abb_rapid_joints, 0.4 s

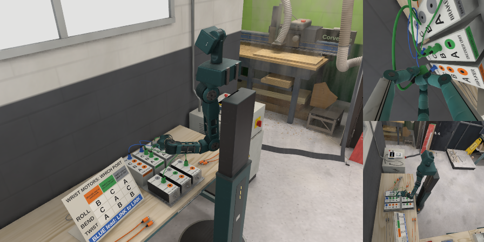R joints -59 -12 115 -82 -100 -55, 400 115 235, 82 -6 -57, -21 89 -40, 15, tips 0 -18 153, -9 -5 138, -17 10 153. Torso joints 839. Base. Camera -713 1184 1252, 56 -67 -48, -78 -63 -2
MoveAbsJ [-58.9,-12.5,115.3,-81.8,-99.8,-54.6], vmax, fine, tool0;
g_MoveTo 15.2;
Set_thumb [0.0,-18.3,152.8];
Set_index [-8.6,-5.0,138.2];
Set_middle [-16.8,9.7,153.0];
Set_torso [839.4];
Set_base [0.0,0.0,0.0];

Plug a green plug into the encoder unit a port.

MoveAbsJ [-57.0,-12.3,112.3,-77.5,-98.4,-53.8], vmax, fine, tool0;
g_MoveTo 0.0;
Set_thumb [0.0,6.2,139.1];
Set_index [-8.4,-4.5,137.4];
Set_middle [14.1,-8.2,132.0];
Set_base [-0.1,0.0,0.0];
